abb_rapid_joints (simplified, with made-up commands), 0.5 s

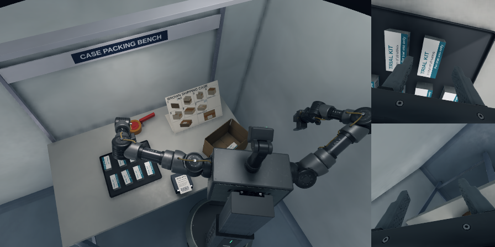R joints -43 137 28 121 -43 -5 65, 525 -371 298, 37 0 -93, -93 0 -37, 80. L joints 98 85 -123 78 -65 6 -69, 334 705 117, 0 0 -100, 45 -89 0, 64. Torso joints 780. Base. Camera -451 271 1649, 55 4 -83, 10 -100 2
T_ROB_R: MoveAbsJ [-43.3,136.6,27.9,121.0,-43.2,-4.7,65.5], v10, fine, tool0;
T_ROB_R: g_MoveTo 79.9;
T_ROB_L: MoveAbsJ [97.6,85.0,-123.2,77.9,-65.1,5.9,-69.0], v10, fine, tool0;
T_ROB_L: g_MoveTo 64.2;
Set_torso [780.1];
Set_base [0.0,0.0,0.0];

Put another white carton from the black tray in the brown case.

T_ROB_L: MoveAbsJ [83.7,81.2,-127.4,76.9,-46.8,8.1,-63.8], v200, fine, tool0;
